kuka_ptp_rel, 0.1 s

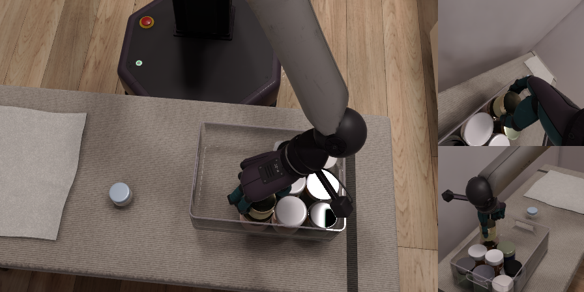R joints -21 59 17 75 124 -69 -48, 586 193 619, 0 0 -100, 37 -93 0, 47, tips 16 14 124, 24 76 125, 7 75 125, -10 43 56, -22 42 51. Torso joints 462. Camera 822 147 1432, -38 -5 -92, -10 100 -1

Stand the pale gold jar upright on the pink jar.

PTP_REL {A1 0.02, A2 0.14, A3 -0.03, A4 -0.08, A5 -0.05, A6 0.07, A7 0.01}
GRIP(31.8)
